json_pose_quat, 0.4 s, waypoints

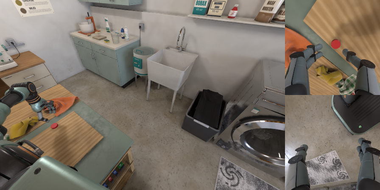R 51 -299 640, -18 -4 -98, 61 78 -15, 126, tips 0 -75 146, 12 74 147, -12 74 147. L 314 766 974, 0 0 -100, -88 -47 0, 51, tips 0 35 145, 12 -33 147, -12 -34 147. Base. Camera 128 33 1588, 67 26 -69, 37 -93 0
{"right": {"position": [0.051, -0.299, 0.640], "rotation": [0.077, -0.328, -0.940, 0.050], "gripper": 0.126, "thumb": [0.000, -0.075, 0.146], "index": [0.012, 0.074, 0.147], "middle": [-0.012, 0.074, 0.147]}, "left": {"position": [0.314, 0.766, 0.974], "rotation": [0.000, -0.858, 0.513, 0.001], "gripper": 0.051, "thumb": [0.000, 0.035, 0.145], "index": [0.012, -0.033, 0.147], "middle": [-0.012, -0.034, 0.147]}, "base": [0.000, 0.000, 0.000]}

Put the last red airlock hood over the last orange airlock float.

{"right": {"position": [0.051, -0.300, 0.640]}, "left": {"position": [0.295, 0.769, 0.888], "rotation": [0.000, -0.861, 0.509, 0.001], "thumb": [0.000, 0.035, 0.146], "index": [0.012, -0.034, 0.147]}}
